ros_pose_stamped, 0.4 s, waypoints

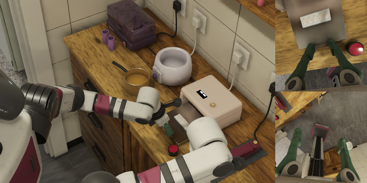R 510 92 372, 0 0 -100, 0 -100 0, 100. L 351 561 33, 26 26 -93, 71 -70 0, 39. Camera 521 -516 1305, -17 69 -71, 97 24 -1
right_pose: {position: {x: 0.5095, y: 0.0924, z: 0.3717}, orientation: {x: -1.000, y: 0.000, z: 0.000, w: 0.000}}
right_gripper: {position: 0.1000}
left_pose: {position: {x: 0.3511, y: 0.5615, z: 0.0332}, orientation: {x: -0.906, y: -0.379, z: -0.175, w: 0.072}}
left_gripper: {position: 0.0386}

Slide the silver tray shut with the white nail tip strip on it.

right_pose: {position: {x: 0.5098, y: 0.0924, z: 0.3716}, orientation: {x: -1.000, y: 0.000, z: 0.000, w: 0.000}}
left_pose: {position: {x: 0.3812, y: 0.5916, z: 0.0330}, orientation: {x: -0.906, y: -0.379, z: -0.174, w: 0.071}}
left_gripper: {position: 0.0299}
